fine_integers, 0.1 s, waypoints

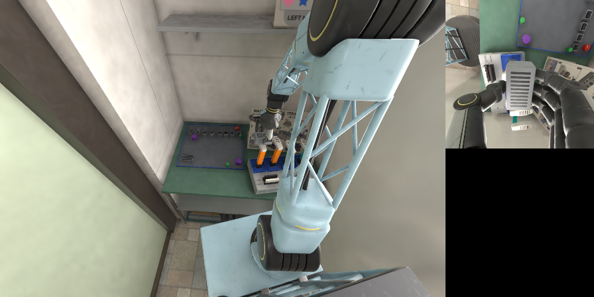R 558 -167 325, 5 0 -100, 98 -19 5, 45, tips 0 -35 175, 30 33 178, 0 33 178, -30 33 178. Base. Camera 15 187 952, 62 -14 -77, -22 -98 0
55755,-16691,32512,23931,19844,531,4510,0,-3542,17547,3034,3301,17782,0,3298,17773,-3034,3297,17767,0,0,0

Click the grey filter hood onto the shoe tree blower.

46576,-18520,32443,23768,20132,432,3015,0,-2038,17148,3034,2498,17583,0,2495,17573,-3034,2496,17568,-6,-2,1
